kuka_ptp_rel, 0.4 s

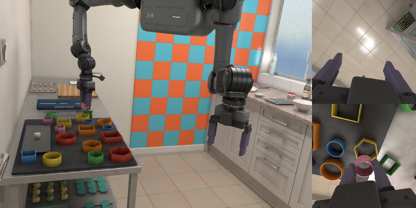R joints 17 89 -86 122 -24 -30 109, 136 -418 109, 0 0 -100, -11 -99 0, 40. L joints -16 -5 30 123 14 -107 -43, 273 421 190, 0 0 -100, 0 -100 0, 94. Torso joints 667. Base. Camera 1080 726 524, -78 -57 -26, -61 79 9

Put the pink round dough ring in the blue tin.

R: PTP_REL {A1 -3.32, A2 6.10, A3 -2.20, A4 -8.50, A5 7.97, A6 13.00, A7 0.58}
R: GRIP(36.6)
